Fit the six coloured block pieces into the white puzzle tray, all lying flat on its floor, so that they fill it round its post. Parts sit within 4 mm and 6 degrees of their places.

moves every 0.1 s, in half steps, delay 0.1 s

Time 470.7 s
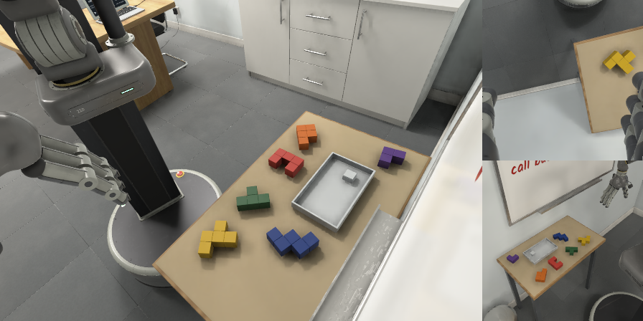C548 R420579302500600500584500555152t500408676i530590678m500590678r470590678e388466385

hold
Ri500503499r500503499
Ri500513494r500513494
Ri500520490r500520490
Ri500528482r500528482
Ri500522485r500522485
Ri500515489r500515489
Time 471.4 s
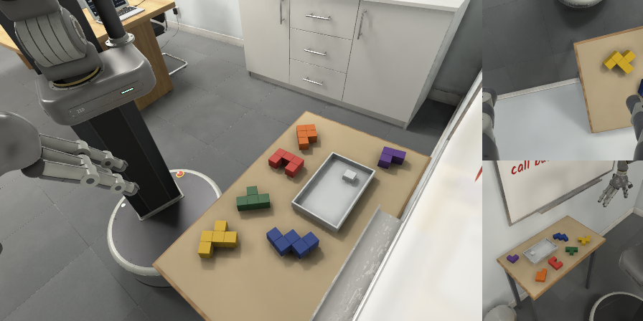C548 R420579302500600500584500555152t500407676i530617663m500590678r470617663e388466385

Ri500508494r500508494
hold
hold
B501500503
B504500512
B507500525
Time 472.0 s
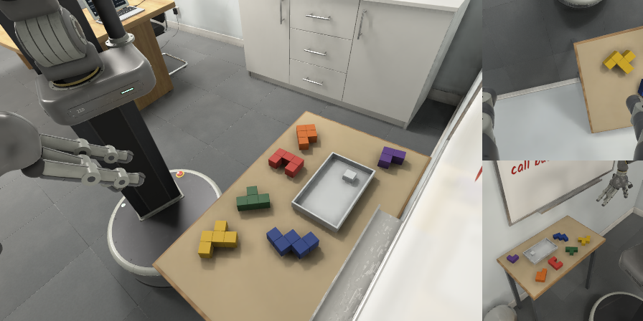C548 R421579302500600500583500555152t500407676i530624658m500590678r470624658e389466384

B510500537
R504500502 B514501547
B517501556
B518501562
B520501568
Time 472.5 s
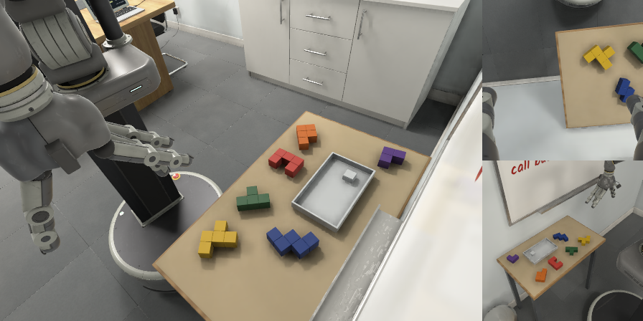C548 R447579308500600500573500569152t500407676i530624658m500590678r470624658e402466383

B521501573
R502500500 B522502575
B522502575
B521502571
B520501567
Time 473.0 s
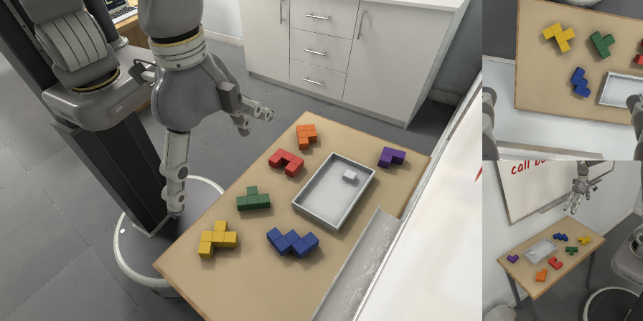C548 R486579326500600500550500587152t500407676i530624658m500590678r470624658e421466385

B518501561
B516501555
B513501545
R498500498 B510501534
B507500523
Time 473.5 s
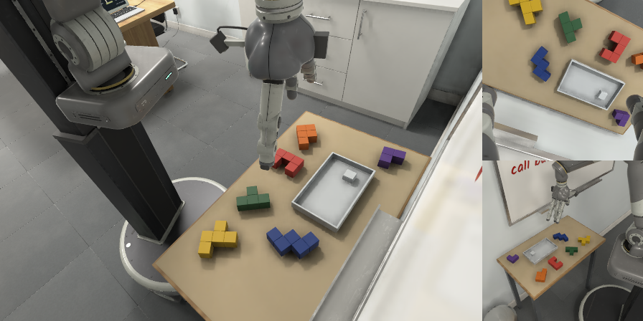C548 R510579346500600500531500595152t500407676i530624658m500590678r470624658e434466390

B503500511
R498500498
hold
hold
hold
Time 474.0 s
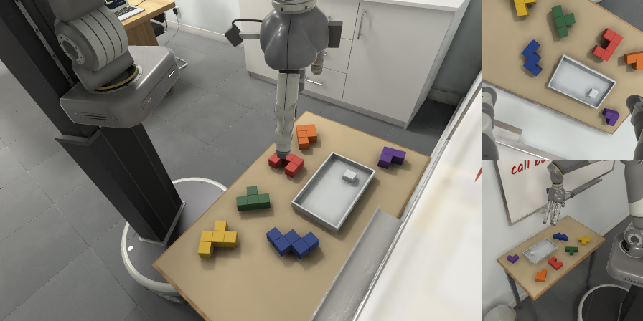C548 R513579349500600500528500596152t500407676i530624658m500590678r470624658e435466390

R501506506t500506500m500494500
R503516516500498500500t500512500m500488500
R509532535500496500500m500489500
R517548554500494500500t500510499m500490499
R524564572500490500500t500508499m500490499
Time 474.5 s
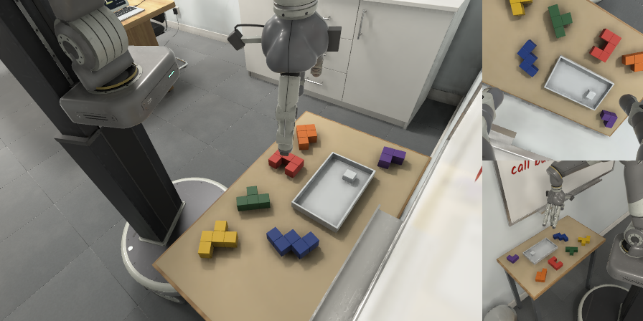C548 R515584354500600500526500597137t500418676i530624658m500578679r470624658e438467391

R525578584502490500500t500507500m500489500
R526584589502490498500t500507500m500489500
R524586588500488498500t500507500m500495500
R524584588500488498500t500507500m500496500
R528584589502490498500t500503500m500499500
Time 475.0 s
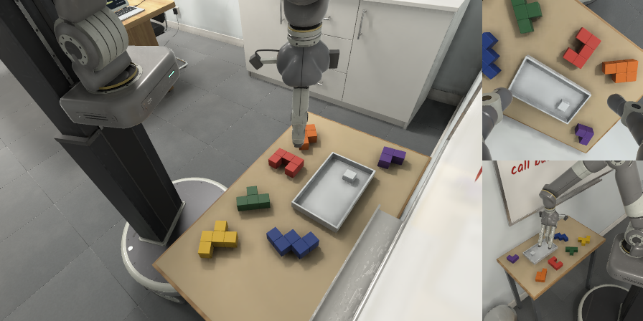C548 R522607378499600501516500599113t500429676i530624658m500565678r470624658e451473392

R528584589502490498500t500502501i500499500m500488501r500499500
R526584589502488498500t500500499i500501499m500499500r500501499
R524582588502490498500t500504500
R523578584502490498500t500504499
R520568568502492498500i500504496r500504496
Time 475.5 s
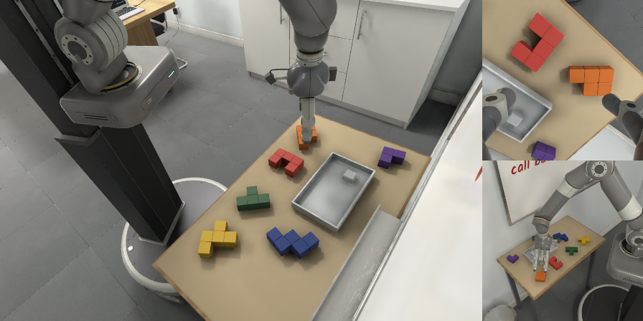C548 R529630402499600502506498600106t500432676i530622660m500562678r470622660e470485398

R516556548500494496500i500503497r500503497
R508542527
R503532510502498498500i500504496r500504496
R502520502
R500510500
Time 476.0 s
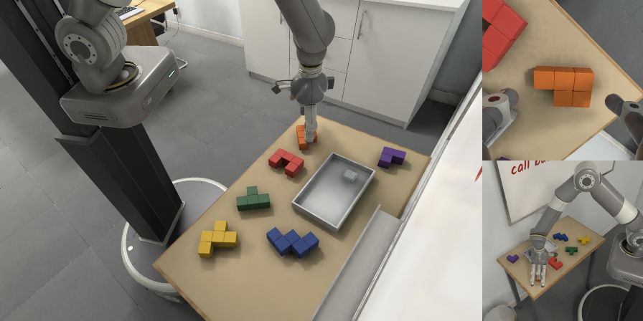C548 R532644412499600503502497600105t500435676i530622659m500563678r470622659e478492401

hold
hold
hold
R500506500
R500514502498502500500
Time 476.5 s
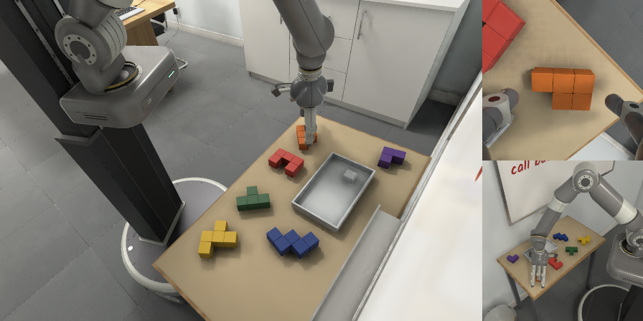C548 R532644412500600503502497600105t500435676i530622659m500563678r470622659e478493401

R498528502
R498536502
R500530500
R500520500t500504500i500502498m500496500r500502498
R500510500t500512500m500488500
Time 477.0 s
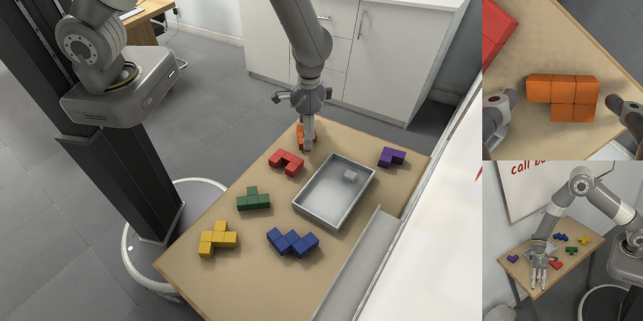C548 R532652412500600502503498600105t500435676i530622659m500563678r470622659e483497402

R500506500m500488500
Ri500503497m500489500r500503497
R498502500t500506500m500499500
R498502500t500498501i500503497m500492500r500503497
Rt500508500i500500499m500477497r500500499
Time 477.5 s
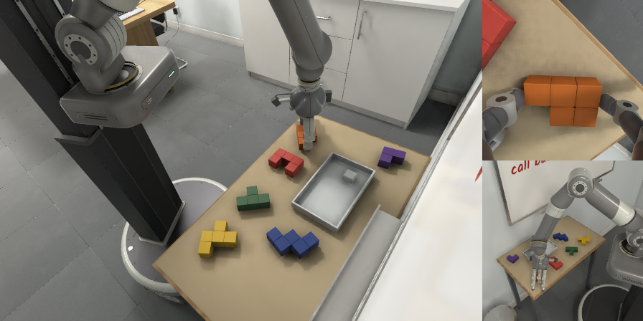C548 R532653412500600502503498600086t500444676i530621661m500554678r470621661e483498402

R500496500t500518499i500497503m500463493r500497503
R500484500t500523498i500494505m500463492r500494505
R500464500t500528496i500494505m500461491r500494505e482476504
R500450498i500493505r500493505e474468504
R502452500i500494504r500494504
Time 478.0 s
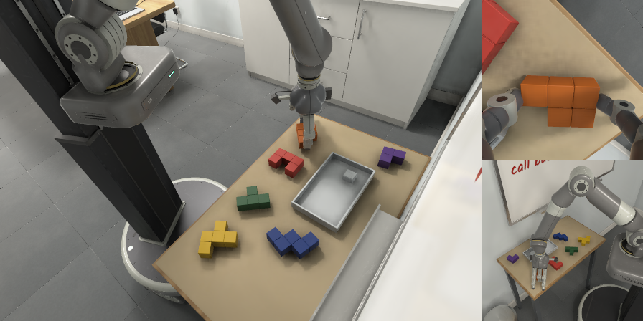C548 R532648412500600502503498600083t500443676i530614666m500549678r470614666e479493402

R500462500t500526497i500496503r500496503
R500478498i500495503r500495503
hold
R500500500i500498501r500498501
Ri500497501r500497501
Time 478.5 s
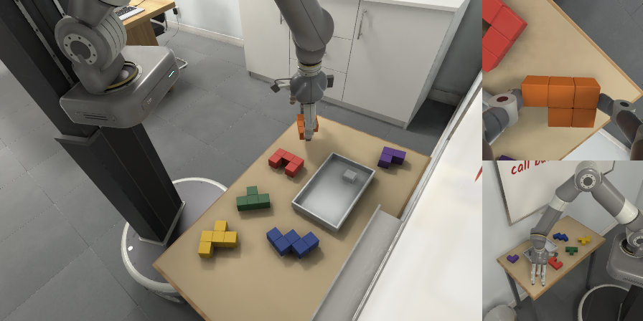C548 R532641412500600502503498600082t500443676i530605672m500549678r470605672e476490402

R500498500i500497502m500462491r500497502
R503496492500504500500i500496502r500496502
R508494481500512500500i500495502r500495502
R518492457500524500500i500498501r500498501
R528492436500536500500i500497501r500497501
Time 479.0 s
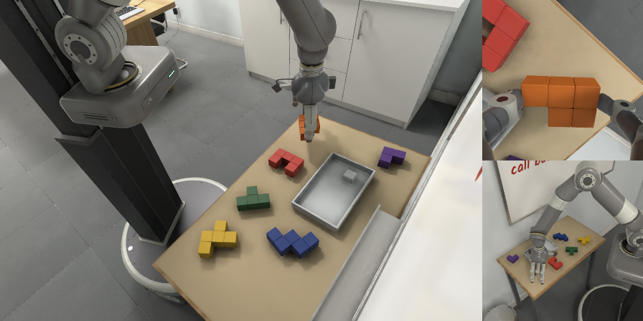C548 R534640407500600502513498599082t500443676i530600674m500549678r470600674e476490401

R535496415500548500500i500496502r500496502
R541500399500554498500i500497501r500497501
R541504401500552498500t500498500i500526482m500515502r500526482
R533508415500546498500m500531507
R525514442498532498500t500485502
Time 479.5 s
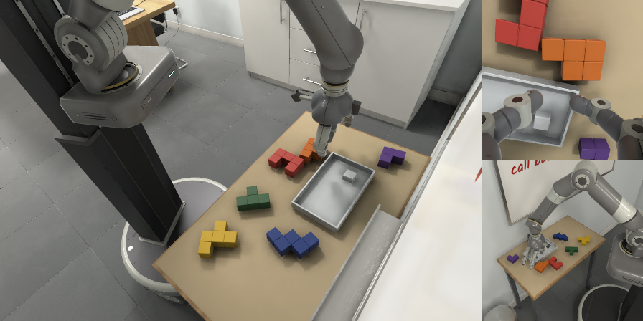C548 R544640382502600502557497582055t500457675i530616664m500536677r470616664e480495392

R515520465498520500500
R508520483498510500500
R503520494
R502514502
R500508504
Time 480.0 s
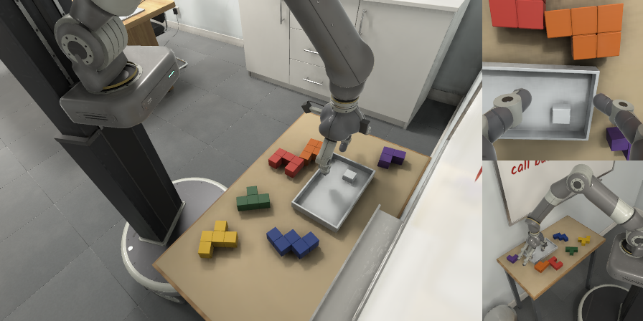C548 R547646377502600501565498576074t500450676i530624657m500548678r470624657e483500391

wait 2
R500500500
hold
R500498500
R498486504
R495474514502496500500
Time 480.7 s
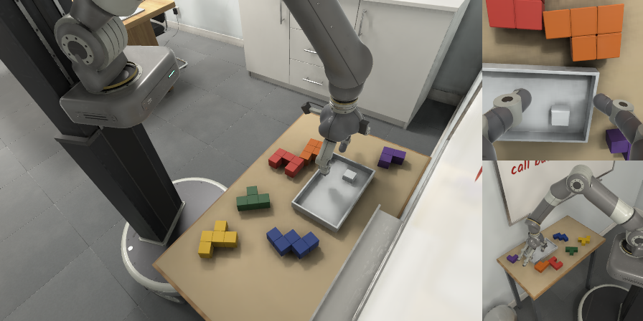C548 R546645378502600500565498576075t500450676i530624657m500548678r470624657e483499391

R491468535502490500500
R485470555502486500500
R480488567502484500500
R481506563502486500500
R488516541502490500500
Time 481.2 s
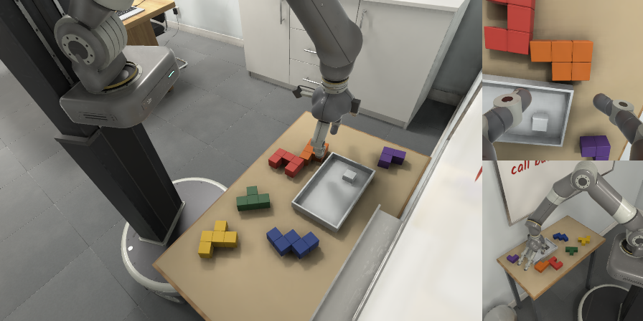C548 R542640392502600503555496584075t500450676i530624657m500548678r470624657e479494396

R494516520
R497512508
R500508504
hold
hold
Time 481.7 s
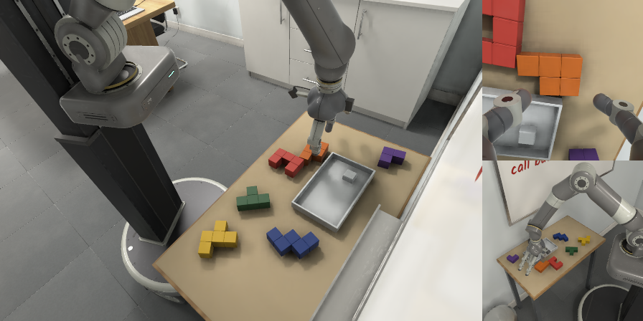C548 R542643395502600503553496585075t500450676i530624657m500548678r470624657e480495397

R498500498500498500500
hold
R500500500
hold
R500506500500502500500
R500518500
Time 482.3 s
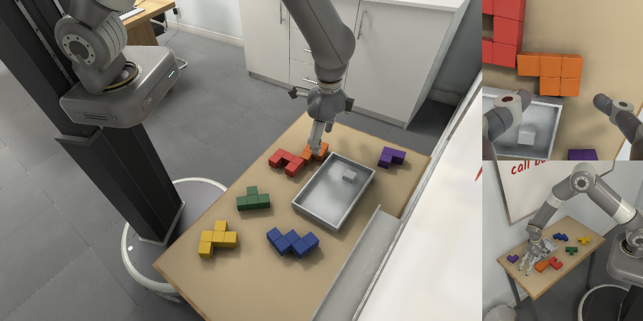C548 R542644395502600503553496585075t500450676i530624657m500548678r470624657e480495396

R500532500500502502500e517520510
R500540500
R500534500
R500520498t500504500m500496500
R500510498t500512500m500488500
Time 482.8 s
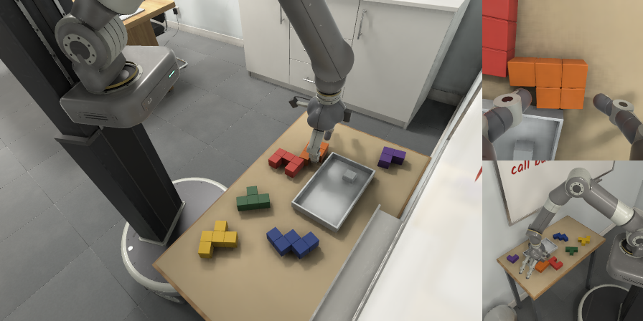C548 R542652395501600503554497584074t500450676i530624657m500548678r470624657e485501397

R500506500
R500504500t500512500m500489500
Rt500504499i500498502m500493499r500498502
R500502500t500512497i500494505m500480495r500494505
R500502500t500520494i500493506m500467489r500493506
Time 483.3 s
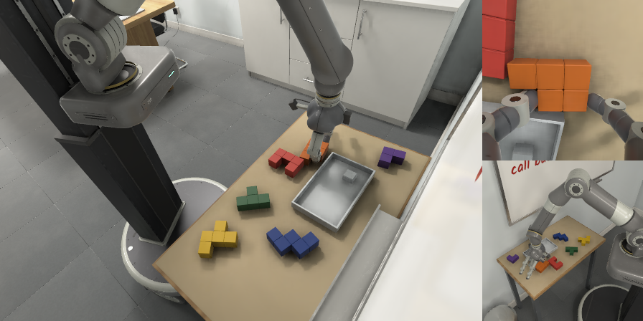C548 R542653395501600503554497584055t500460676i530623659m500538678r470623659e485502397

R500494500t500522493i500492506m500466488r500492506
R500482498t500525493i500492506m500463487r500492506
R500464500i500492506r500492506
R502450500i500492505r500492505
R502450500i500492505r500492505
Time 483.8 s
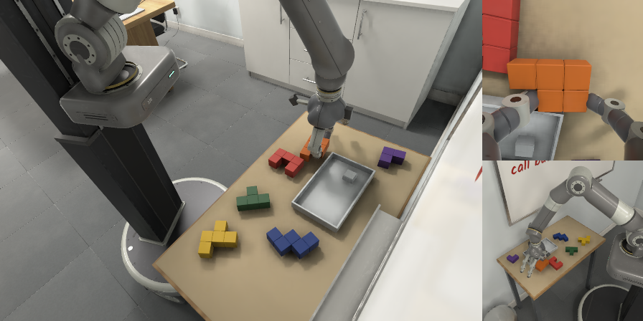C548 R542646395502600503554497584053t500461675i530611668m500537677r470611668e482497397

R502460500i500492505r500492505
R502478502500500500500i500492505r500492505
Ri500492505r500492505
R500498500i500493504r500492504
hold
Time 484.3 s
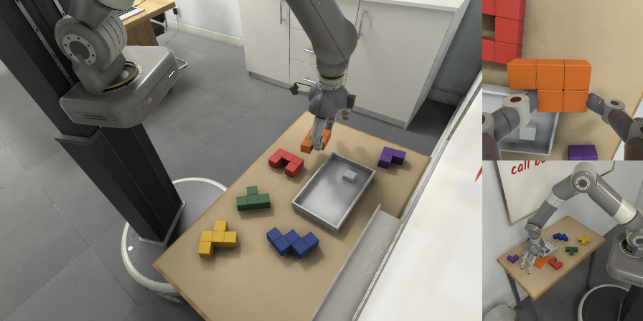C548 R542641395502600503554496584053t500461675i530599675m500537677r470599675e479494398

hold
Rr500497501
R502498496
R507496489500502500500
R515494471502506500500
R526494454502512502500
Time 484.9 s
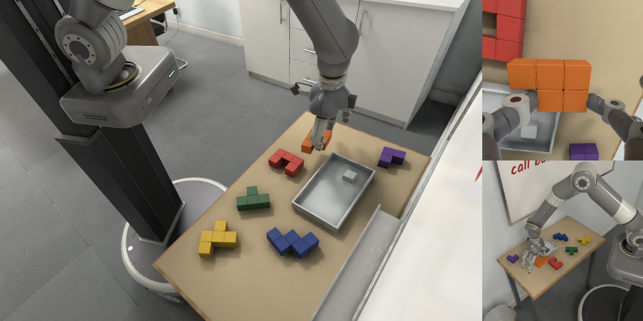C548 R543640393502600503555496584053t500461675i530597676m500537677r470594676e479494396

R535496443502514502500
R537502441504514502500
R531510446504514500500
R522518458502510500500
R512522475
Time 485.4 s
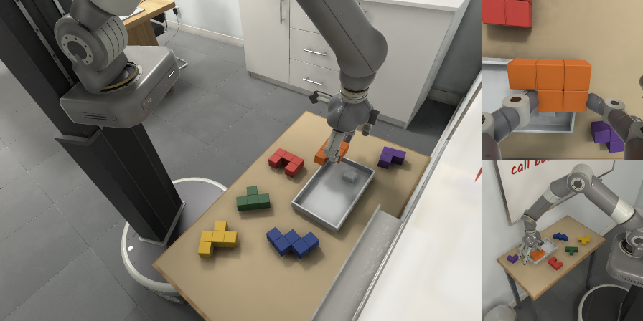C548 R552641378501600506565495576053t500461675i530597676m500537677r470594676e484502388

R505522490500502500500
R500518498
R500510500
hold
hold
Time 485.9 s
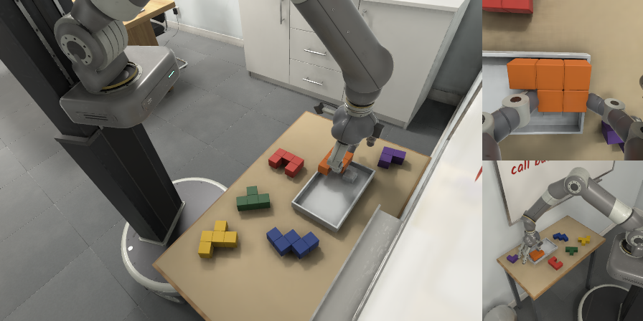C548 R553646376500600506566495575053t500461675i530597676m500537677r470594676e486505387

R498500500
hold
R500500500
R500500500
R500504500
R500508498
R500510498
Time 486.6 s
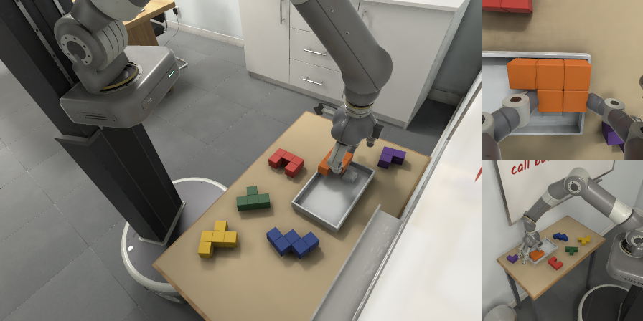C548 R553647376500600506566495575053t500461675i530597676m500537677r470594676e486506387

R502514500500500498500
R502516502
R500512502
hold
R500500500
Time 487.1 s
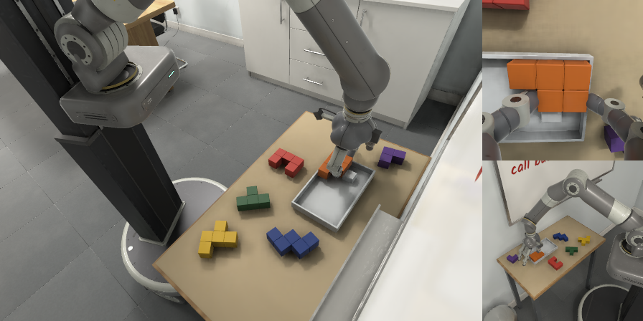C548 R553650376501600506566495575053t500461675i530597676m500537677r470594676e487507386

R500500500
hold
Rt500512497m500480495
R498502500t500501500m500499500
Rt500498500m500501500
Rt500497500m500502500
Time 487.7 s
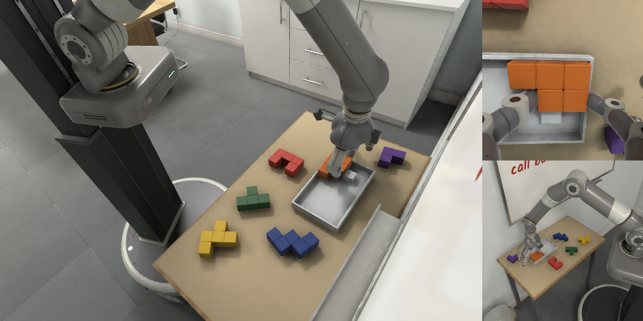C548 R553651376501600506566495575056t500460675i530597676m500539678r470594676e487508386

R500490500t500496500m500503500
R500474500t500492500i500508496m500507500r500509496
R506460501498498500500t500492500i500514492m500508500r500515492
R516448501498496498500i500516490r500517491
R540454507497494494500i500514491r500516490
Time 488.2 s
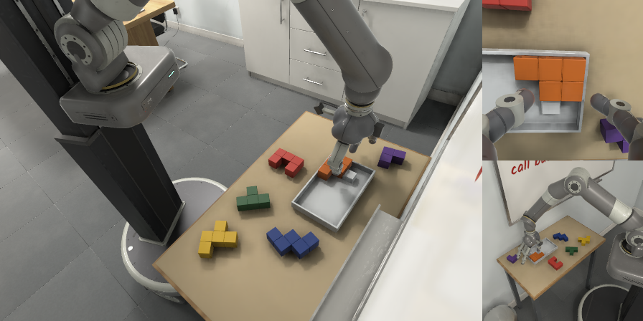C548 R555642376502600505565495576072t500452675i530609669m500546678r470607670e485503387

R565474514493490487500i500513490r500515489
R587492520491486483500i500511491r500512490
R602498523492482479500r500509493
R597504520494482479500i500505496
R577510517493486483500
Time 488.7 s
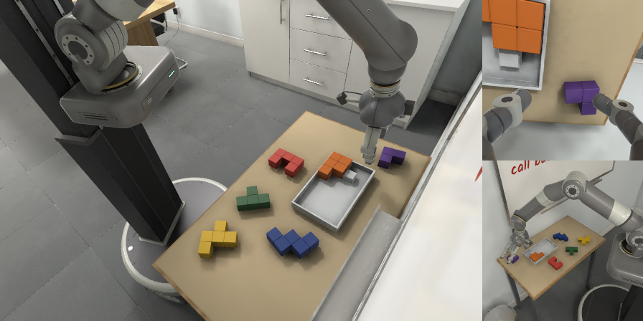C548 R579639381517599500553491584074t500450675i530624658m500547678r470624657e490510391

R551516512495492488500
R530522507499496492500
R512522503
R506512501
R502506500
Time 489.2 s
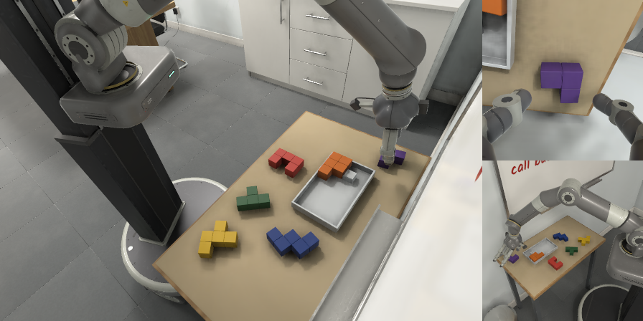C548 R587644382522597499549490587074t500450675i530625657m500547678r470624657e493516392

R500502500
R500500500500500498500
hold
hold
R500508500
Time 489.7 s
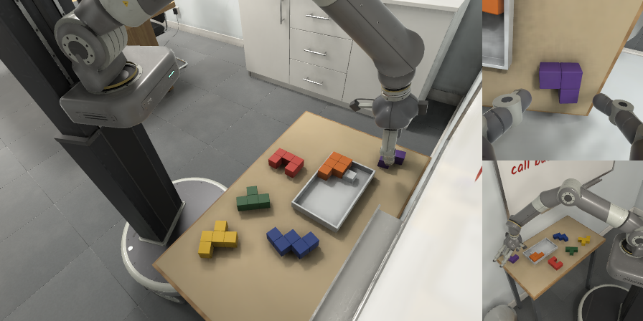C548 R587644383523597499549489587074t500450675i530625657m500547678r470624657e493516392

R500518502
R502530502e511520511
R502536502498500500500e513526511
R500532500e510522503
R500520498t500504500m500496500
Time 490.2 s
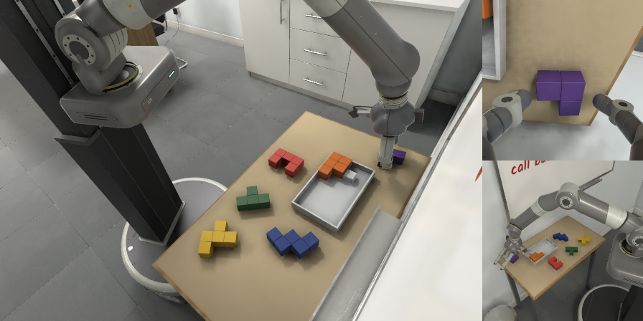C548 R587652383523597498549490587074t500450675i530625657m500547678r470624657e495521394

R500510498t500512500m500488500
R498508500
R498506500t500512500m500489500
Rt500506500i500499501m500492499r500499501
R498504500t500513497i500496504m500478494r500496503
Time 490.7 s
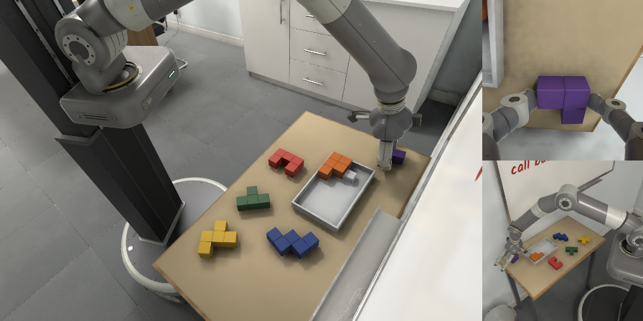C548 R587654383523597498549490587056t500460676i530625657m500539678r470624657e496522393

Rt500521494i500492507m500465488r500492506
R498496500t500523493i500491507m500463487r500492506
R500484500t500524493i500492507m500462487r500492506
R502464500i500492506r500492506
R502450500i500492505r500492505
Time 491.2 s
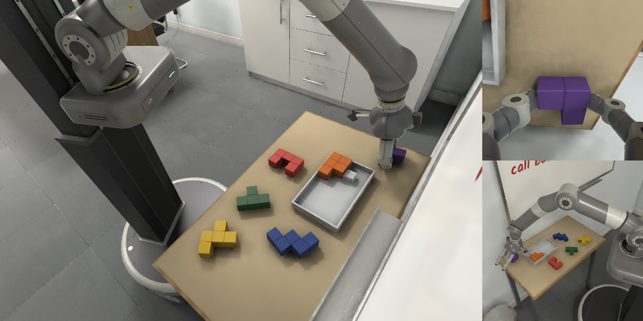C548 R587650383523597498549490587053t500461675i530614666m500537677r470613666e495520394

R502450500i500492505r500492505
R500462502i500494504r500492505
R500478502i500493504r500492505
Ri500494504r500492505
Ri500496502r500493504
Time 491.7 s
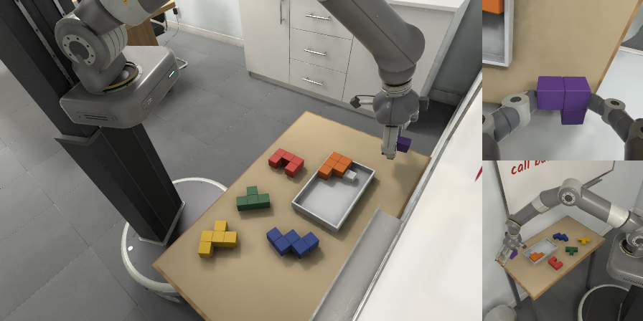C548 R587642383523597498549490587053t500461675i530603673m500537677r470601673e493514394

Ri500497501
R498498498500498500500
R490496495500494500500i500498501
R479494488500486500500i500496502r500499500
R456492474500472500500
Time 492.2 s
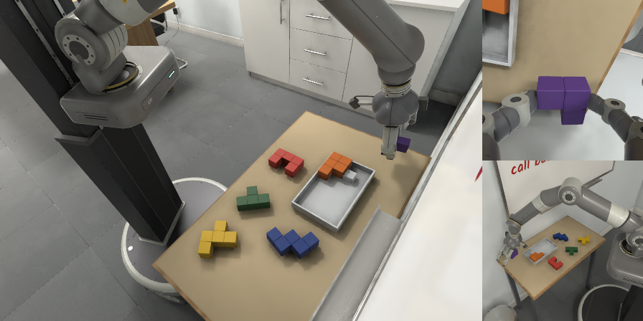C548 R585641382523597499544490589053t500461675i530599675m500537677r470597676e491512392

R433492462500458500500
R412492448502446500500r500498501
R401496439502438500500
R397500437502434500500
R395502439500432500500
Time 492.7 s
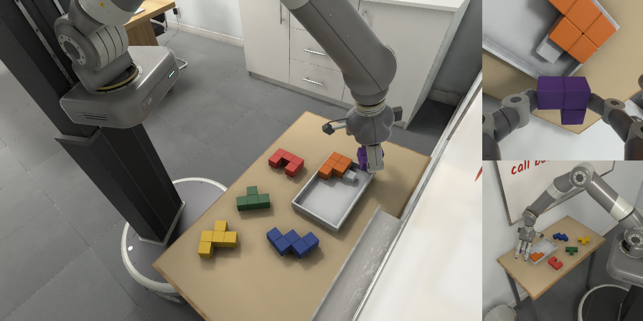C548 R560640368521597511492491599053t500461675i530596676m500537677r470595677e476502367

R393502439500430500500
R391502438502426502500e427498411
R397504439502430502500e432504424
R408510448502440502500e436514426
R429516462502454502500e446524433
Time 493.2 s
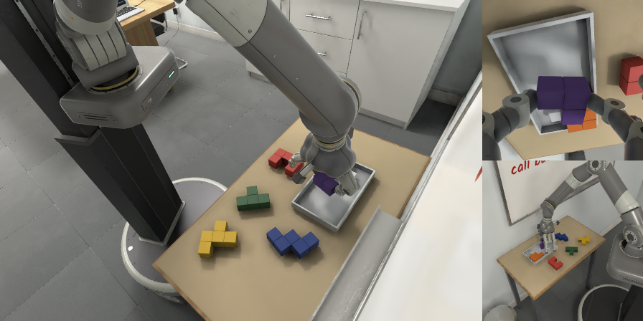C548 R531641352510597521433491574053t500461675i530596676m500537677r470594677e456502344

R456518472502470500500e462528449
R477520484502484502500e481528464
R491520493e494524477
R498518496e499520486
R500510496e497514490
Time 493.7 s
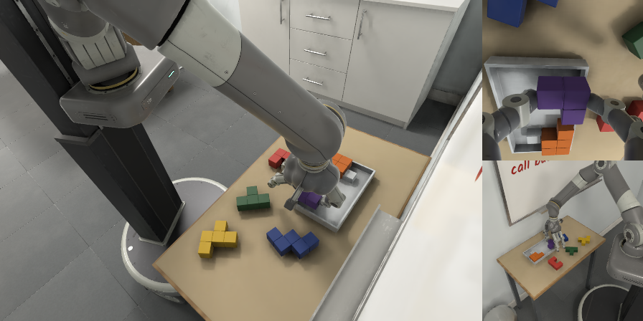C548 R525646348507597523423490563053t500461675i530596676m500537677r470594677e451509335

R500504500e497508494
hold
R502500500
hold
hold
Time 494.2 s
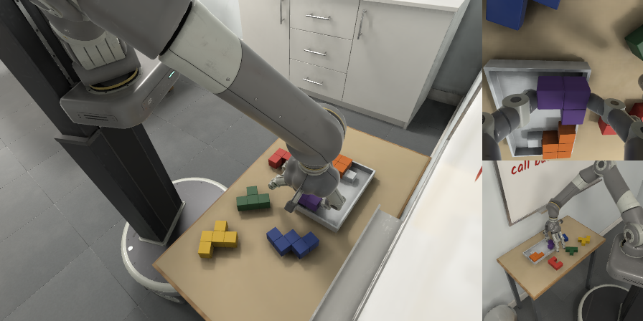C548 R525647348506597523423490563053t500461675i530596676m500537677r470594677e450510334

R498500500500500498500
R498500500498500498500
R498504500
R500510502
R498512500
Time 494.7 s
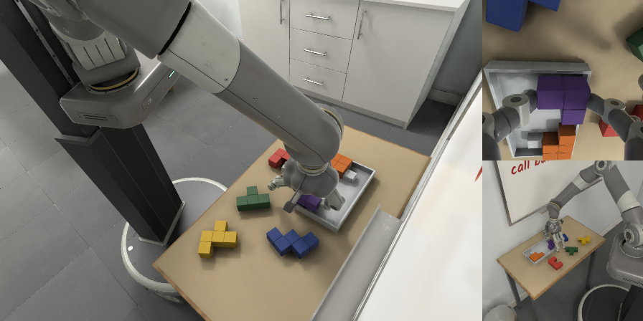C548 R525648348507597523423491563053t500461675i530596676m500537677r470594677e450510334

R496512498
R496510500
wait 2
Rt500523494i500499500m500465489
Rt500511498m500482496
R498500500500498498500t500499500i500501500m500500501
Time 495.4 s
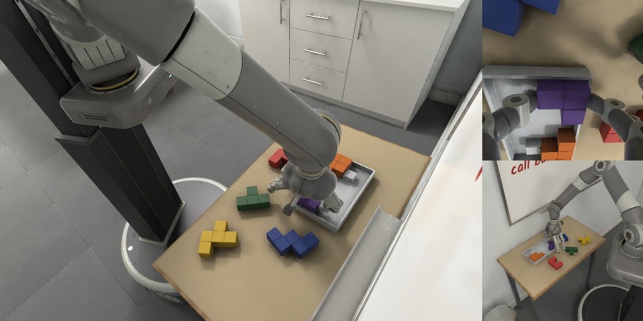C548 R524650348507597523423491563053t500461675i530595676m500537677r470594677e451511333

R498498498t500498500i500501500m500501500
R500494498t500497500m500502500
R500484500t500497500m500503499
R498470498500502500500t500499500i500502499m500501500r500502499
R495454488498504502500t500492500i500513493m500508500r500514493
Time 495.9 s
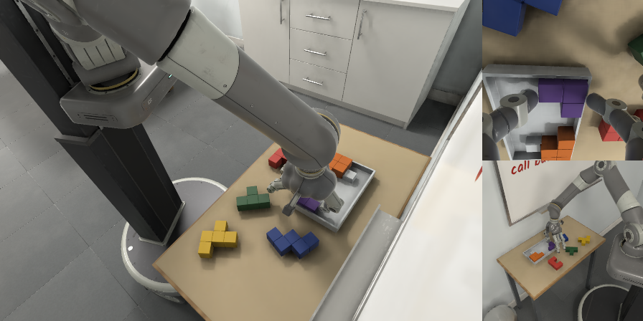C548 R524648348508597523422492562059t500457676i530596676m500540678r470594677e449509334

R490448475494508503500i500517490r500520488
R484464456490514505500i500516490r500521487
R475488440487520509500i500513491m500503500r500517488
R470500427485524511500i500512490r500512491
R469504423485526513500i500510492r500507494
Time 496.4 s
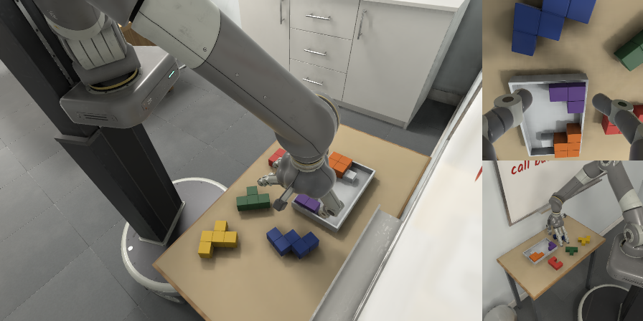C548 R519639336505599513432494573073t500451676i530617664m500547678r470619662e446500339

R472506433485522511500m500501500
R478508450489516509500r500502498
R487512469493510507500i500503497r500503497
R495516486496506504500
R500512496
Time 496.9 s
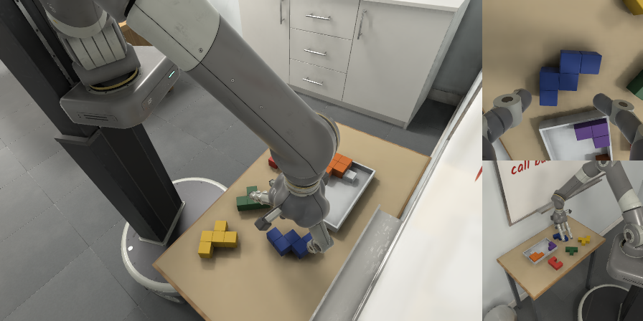C548 R513642321498600504445496583074t500450676i530623658m500548678r470622659e449501340

R500506500i500503497
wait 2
R500500500
hold
R500502500
R500506500
